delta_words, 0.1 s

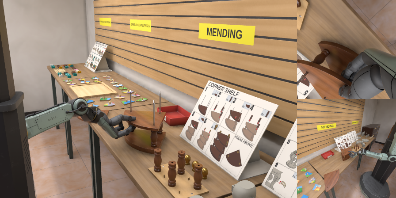R -71 464 1192, 84 -7 53, 6 100 4, 5, tips 20 42 148, 32 66 151, 8 66 149, -13 48 76. Base. Camera 576, 0 29 96, 100 0 0

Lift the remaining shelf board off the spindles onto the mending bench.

R up 1 away 1 tipaway 0 close 5t508551471i492471485m498477485r500500498 B500500500
